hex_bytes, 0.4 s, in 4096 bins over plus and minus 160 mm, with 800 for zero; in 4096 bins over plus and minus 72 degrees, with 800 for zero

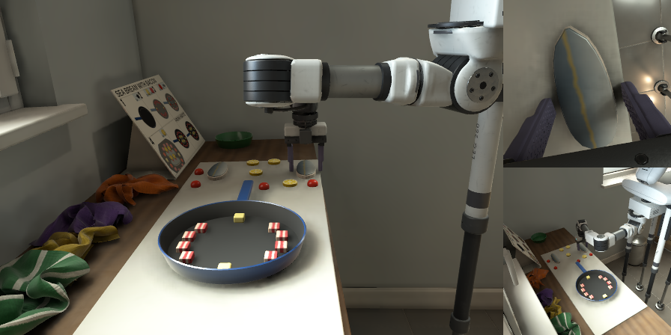R 130 364 1078, 0 100 0, 99 0 -10, 68. Base. Camera 391, -2 31 95, 100 6 0

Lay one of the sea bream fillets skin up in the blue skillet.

8008008008008008008D2800800800
